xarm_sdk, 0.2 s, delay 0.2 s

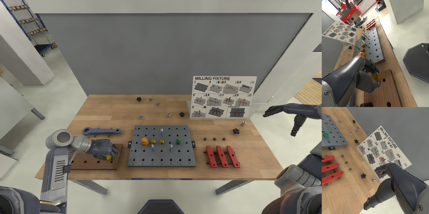R 430 -540 1094, 0 0 -100, 90 43 0, 96, tips 15 -12 123, 21 106 124, 4 106 125, -13 107 122, -28 104 102. L 343 261 926, 0 0 -100, -23 97 0, 17, tips 15 -31 123, 23 -63 125, 6 -63 124, -10 -43 56, -22 -42 51. Base. Head 0 46. Camera 113 -2 1531, 70 0 -72, 0 -100 0
right.set_servo_cartesian([430.3, -540.5, 1093.8, -180.0, -0.1, 115.6])
right.set_gripper_position(850)
right.move_thumb(15.0, -12.0, 123.1)
right.move_index(21.1, 105.7, 124.2)
right.move_middle(4.0, 106.2, 125.3)
right.move_ring(-12.5, 106.7, 121.6)
right.move_little(-28.1, 104.4, 102.2)
left.set_servo_cartesian([343.0, 260.8, 925.9, 179.9, -0.1, -166.6])
left.set_gripper_position(148)
left.move_thumb(14.9, -31.0, 123.5)
left.move_index(23.3, -62.5, 124.6)
left.move_middle(6.4, -63.0, 124.3)
left.move_ring(-10.1, -42.5, 55.8)
left.move_little(-22.1, -41.7, 50.7)
base.move(0.0, 0.0, 0.0)
head.move(-0.1, 45.7)

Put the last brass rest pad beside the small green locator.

right.set_servo_cartesian([430.4, -540.0, 1094.0, -180.0, -0.1, 115.6])
right.move_thumb(14.9, -11.9, 123.1)
right.move_index(21.1, 105.6, 124.3)
right.move_middle(3.9, 106.2, 125.3)
right.move_ring(-12.6, 106.7, 121.6)
right.move_little(-28.2, 104.3, 102.2)
left.set_servo_cartesian([365.2, 198.2, 964.0, 179.8, -0.1, -178.2])
left.set_gripper_position(16)
left.move_thumb(15.5, -44.9, 119.5)
left.move_index(22.3, -55.9, 122.6)
left.move_middle(6.2, -56.9, 121.8)
left.move_ring(-10.5, -42.1, 56.4)
left.move_little(-21.8, -41.7, 50.6)
